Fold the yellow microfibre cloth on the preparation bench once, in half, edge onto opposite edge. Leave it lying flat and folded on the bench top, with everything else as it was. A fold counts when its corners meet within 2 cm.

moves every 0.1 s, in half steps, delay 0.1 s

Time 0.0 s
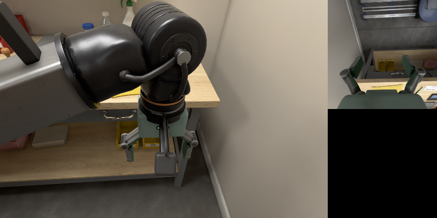C541 R502576301500600500400500490096e480525293

hold
B500496500
B500486500
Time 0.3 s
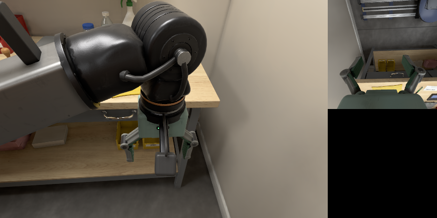C541 R502576301500600500400500490096e480525293

B500472500
B500459500
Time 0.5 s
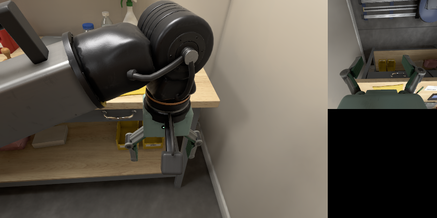C541 R504575302500600500400500490096e482525293

B500450500
B500443500
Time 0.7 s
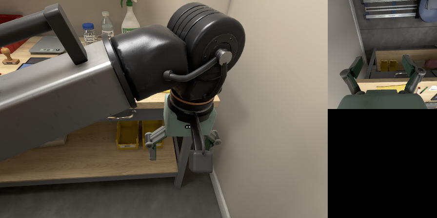C541 R516576303500600500400500490096e490525294

B500440500
B500440499
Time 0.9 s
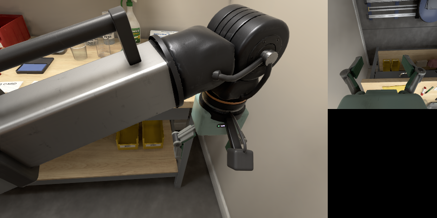C541 R525575304500600500400500490096e503525295

B500444499
B500451500
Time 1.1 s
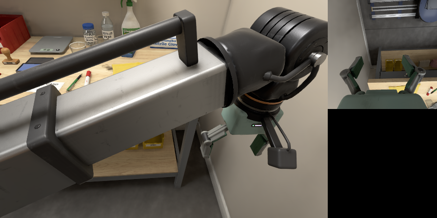C541 R542576305500600500400500490096e516525296

B500460500
B500472500
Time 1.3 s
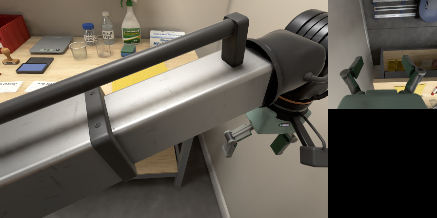C541 R552576306500600500400500490096e528525297

B500486500
hold
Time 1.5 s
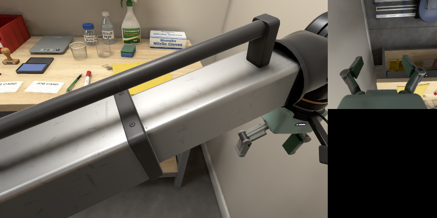C541 R557576307500600500400500490096e534525298

hold
hold
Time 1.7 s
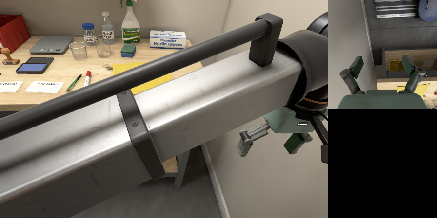C541 R558576307500600500400500490096e536525298

hold
hold
R485504545500498500460
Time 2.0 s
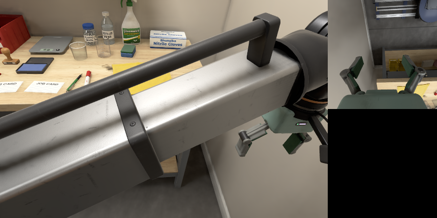C541 R557576307500600500400500490096e535525298

R470508588500498500460
R458510623500496500460
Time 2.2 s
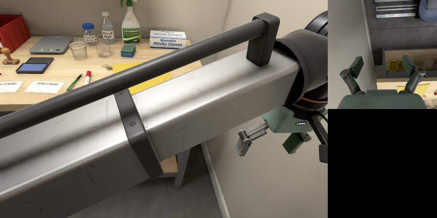C541 R557576307500600500400500490096e535525299

R456510629500496500460
R458510629500496500466
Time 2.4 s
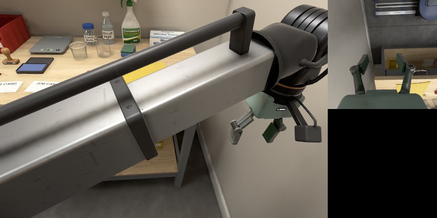C541 R554576316500600500401500489073e531526308

R456512629
R456512629500496500500
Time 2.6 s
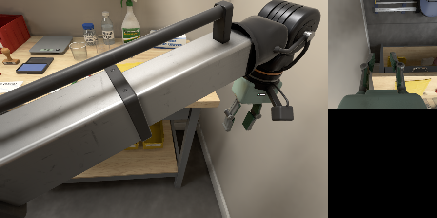C541 R550578330500600500401500488033e528527319

R456512627
R456512629502496500500
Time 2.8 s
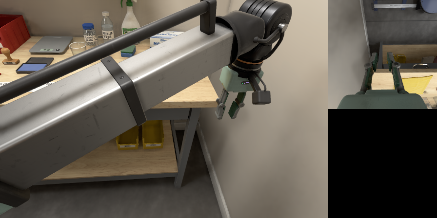C541 R546579342500600499401500487026e525528329

R456512627
R456514629502496500500
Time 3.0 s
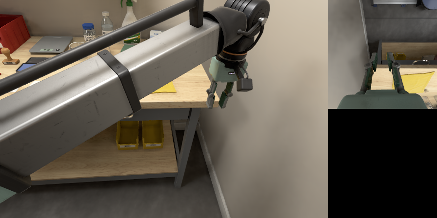C541 R543580350500600499401500486026e522528339

R456514629
R458516629500496502500
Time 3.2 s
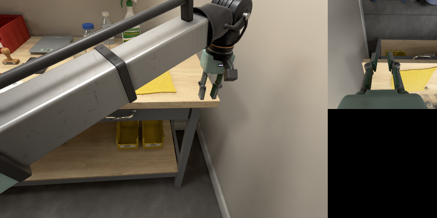C541 R538581365501600500401500485026e519529349

R456516627500496502500
R458518627
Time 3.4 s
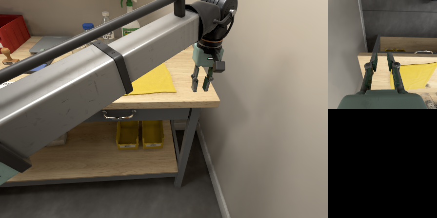C541 R534582376500600500401500484026e516530360

R456518627502496500500
R458520627502496500500
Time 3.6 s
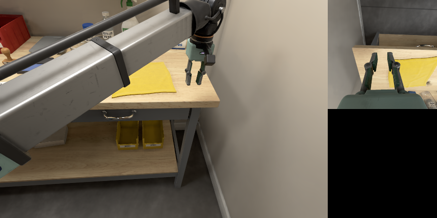C541 R530584388500600499402500483026e513532370

R456522627502496500500
R456524627500496500500
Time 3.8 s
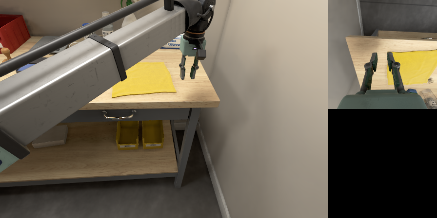C541 R526586399500600500402500482026e510533380

R456526627500496500500
R458532625
